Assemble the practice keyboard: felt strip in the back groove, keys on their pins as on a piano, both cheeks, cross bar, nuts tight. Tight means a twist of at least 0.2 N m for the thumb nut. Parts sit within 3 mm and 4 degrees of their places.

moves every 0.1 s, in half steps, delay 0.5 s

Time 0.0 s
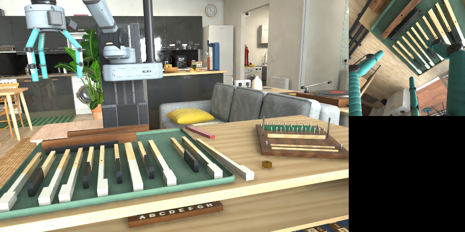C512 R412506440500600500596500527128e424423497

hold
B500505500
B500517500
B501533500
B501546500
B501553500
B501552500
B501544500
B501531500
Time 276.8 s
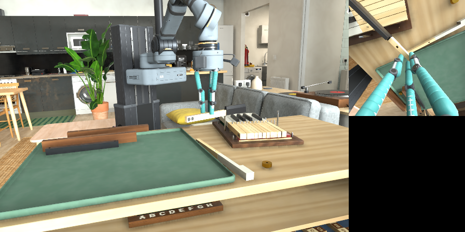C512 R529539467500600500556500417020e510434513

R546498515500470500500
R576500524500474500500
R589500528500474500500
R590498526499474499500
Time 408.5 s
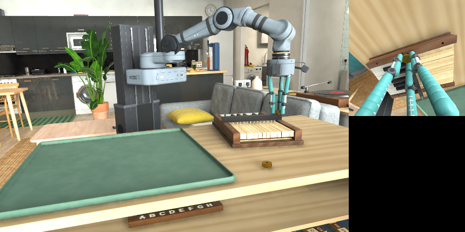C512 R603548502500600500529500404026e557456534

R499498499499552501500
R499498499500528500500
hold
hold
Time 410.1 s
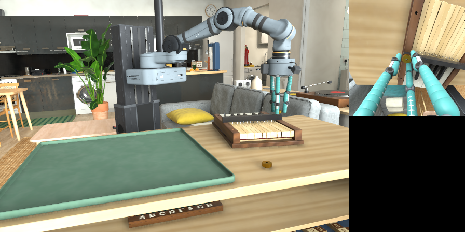C512 R603548502500600500457500410033e558456536

R500502500500396500500
R501502499500396500500
R501500499500396500500
R500500500500394500500
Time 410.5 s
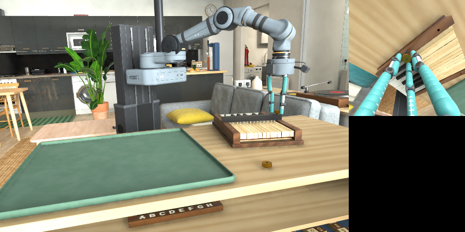C512 R603548502499600500521500402033e557456535

R500500500500394500500
R500500500501396499500
R500500500503396500500
R500500500500396500500
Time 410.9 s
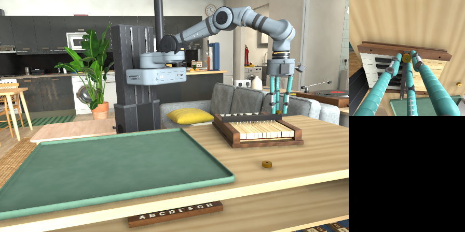C512 R603548502500600499589500455033e557456534

R500500500500396500500
R499498501500396500500
R499500501500396500500
R500500500500396500500
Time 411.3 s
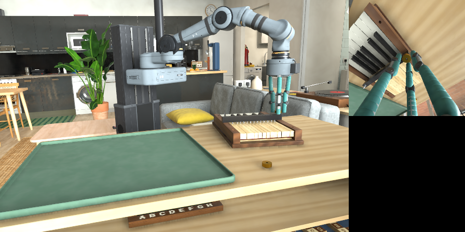C512 R603548502501600500594500533033e555456533

R500500500500396500500
R500500500500396500500
R499500501500396500500
R499502501500394500500
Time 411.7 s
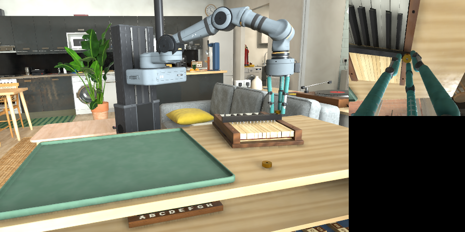C512 R603548502501600500542500591033e555457533

R500502500499394501500
R500500500499396501500
R501500501500396500500
R500500500500396500500
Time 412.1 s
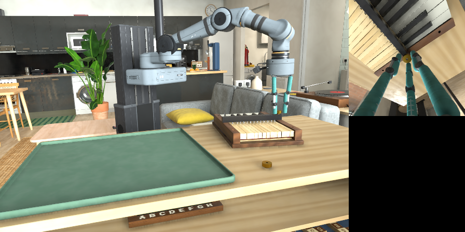C512 R603548502501600500474500597033e554457532

R500500500500398500500
R500500500500416500500
R500500500500442500500
R500500497500470500500
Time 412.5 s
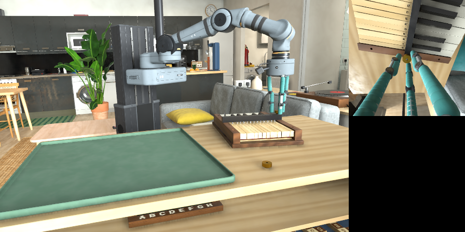C512 R603548502500600500413500549033e554458532

R500500497500490500500
R500500500
hold
hold
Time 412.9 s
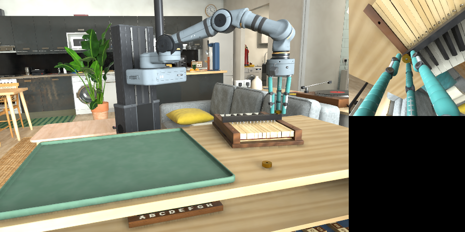C512 R603548503500600501402500479033e554459532

hold
R499500499500500500485
hold
R500500500
